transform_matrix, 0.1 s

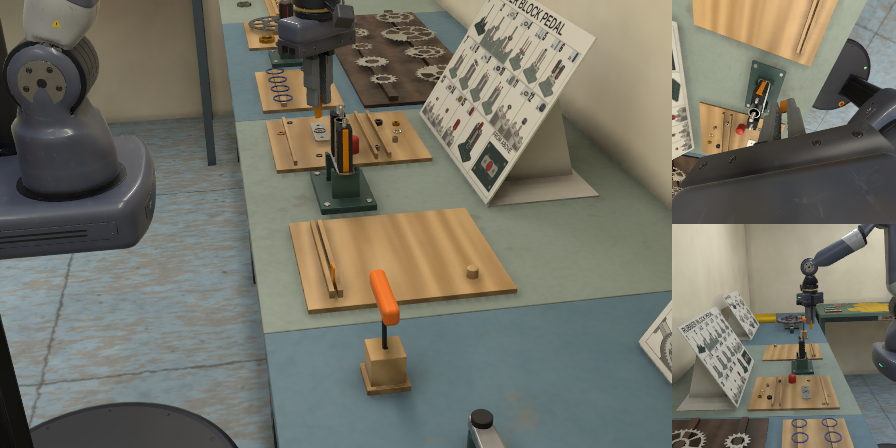R 440 -40 1042, 0 0 -100, -82 -58 0, 11. Base. Camera 295 -1205 1456, 13 87 -47, 99 -15 -2
matrix: 0.579 -0.816 -0.003 0.440 -0.816 -0.579 -0.003 -0.040 0.001 0.004 -1.000 1.042; gripper: 0.011
base: 0.000 0.000 0.000

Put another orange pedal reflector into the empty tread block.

matrix: 0.452 -0.892 0.003 0.443 -0.892 -0.452 0.003 -0.016 -0.002 -0.004 -1.000 1.043; gripper: 0.010
